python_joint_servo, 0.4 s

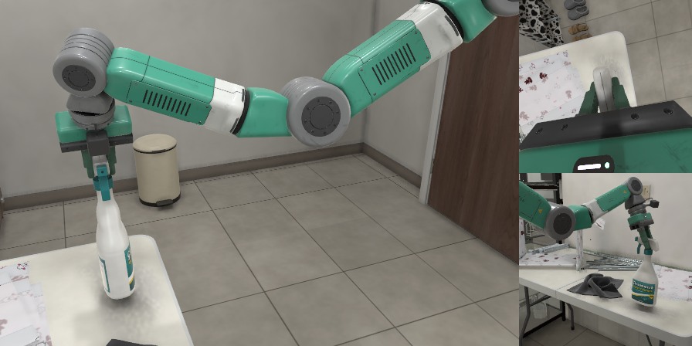R joints 49 51 8 61 -32 -105 -110, 315 -568 1011, -30 -30 -91, -72 70 1, 24. Torso joints 247. Base. Camera 907 6 1351, -83 -38 -41, -41 91 0
arm.servo_j([0.851, 0.881, 0.137, 1.069, -0.559, -1.830, -1.922])
arm.gripper.move(0.024)
torso.move(0.247)
base.move(0.000, 0.000, 0.000)

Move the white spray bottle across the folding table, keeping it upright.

arm.servo_j([0.918, 0.913, 0.142, 1.013, -0.551, -1.780, -1.967])
arm.gripper.move(0.000)
